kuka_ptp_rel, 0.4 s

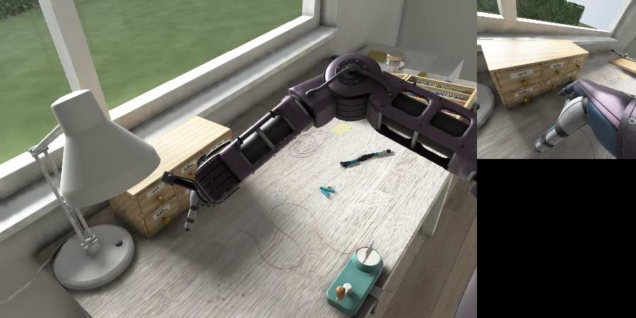R joints 105 11 -118 87 66 -76 150, 604 -7 102, 33 27 -91, 53 -85 -7, 61, tips 13 -10 103, 13 89 104, 5 37 62, -8 34 55, -18 33 50. Torso joints 536. Camera 140 342 641, 55 -59 -59, -77 -64 -8

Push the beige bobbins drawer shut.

END
